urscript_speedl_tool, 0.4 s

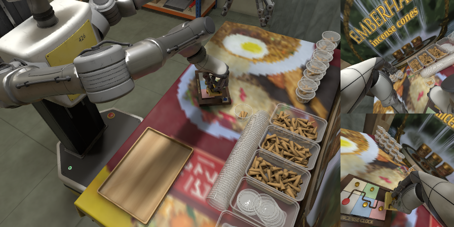R 108 670 650, -1 100 0, 97 1 -24, 1, tips 17 40 134, 27 60 136, 7 56 135, -11 47 60. L 183 430 693, 0 100 0, -89 0 45, 104, tips 9 10 133, 25 -112 135, 7 -113 135, -11 -113 131. Camera 754, -6 78 62, 100 8 0

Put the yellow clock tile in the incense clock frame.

speedl(in_tool([0.066, 0.039, 0.041, 0.00, 0.00, 0.06]), a=5) # right
rq_move(255) # right
set_thumb([0.000, 0.000, 0.000]) # right
set_index([0.000, 0.000, 0.000]) # right
set_middle([0.000, 0.000, 0.000]) # right
set_ring([0.000, 0.000, 0.000]) # right
speedl(in_tool([0.000, 0.000, 0.000, 0.00, 0.00, 0.00]), a=5) # left
rq_move(0) # left
set_thumb([0.000, 0.000, 0.000]) # left
set_index([0.000, 0.000, 0.000]) # left
set_middle([0.000, 0.000, 0.000]) # left
set_ring([0.000, 0.000, 0.000]) # left
